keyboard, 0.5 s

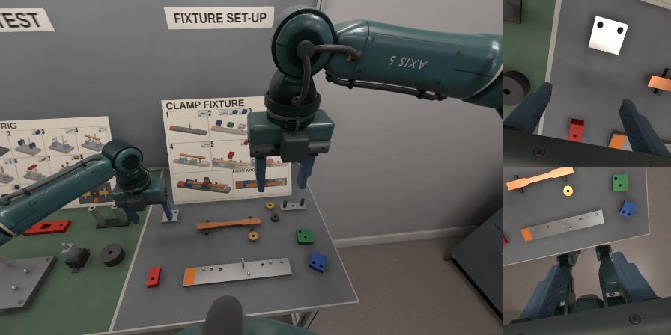R 51 252 261, 0 100 0, 99 0 10, 60. L -273 481 360, 1 100 -1, 99 -1 12, 80. Base. Head -6 40. Camera 582, 0 64 77, 100 0 0

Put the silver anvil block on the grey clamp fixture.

R> d83 f100 w34 x1 L> d8 f44 w66 x6
